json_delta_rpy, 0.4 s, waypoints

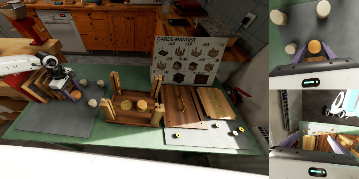R 260 -404 339, 0 0 -100, 0 100 0, 128. L 460 409 25, 0 0 -100, -100 1 0, 69. Base. Head 6 53. Camera 144 7 542, 60 6 -80, 10 -99 0

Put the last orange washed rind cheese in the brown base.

{"left": {"position": {"x": -0.1, "y": 0.0, "z": 0.1}, "rotation": {"roll": 0.1, "pitch": -0.3, "yaw": 0.1}, "grip": 0.49}, "base": {"forward": -0.1, "left": 0.0, "turn_left": 0.1}, "head": {"pan": -0.1, "tilt": 0.0}}
